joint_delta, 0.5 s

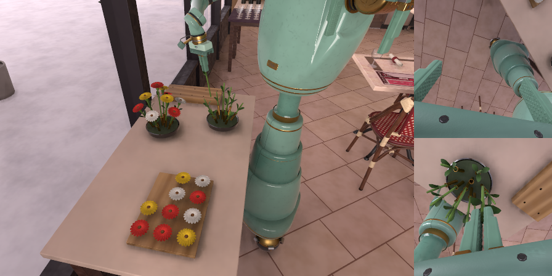R joints 50 63 -72 123 107 -100 77, 301 -256 1081, -15 12 -98, 17 -98 -14, 5. L joints 5 136 0 117 161 -90 46, 312 386 1394, 0 0 -100, 0 -100 0, 110. Torso joints 547. Base. Camera 817 686 1551, -38 -68 -63, -87 49 0

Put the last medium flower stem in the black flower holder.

R453431477451426546523495 L501499499500500500499500
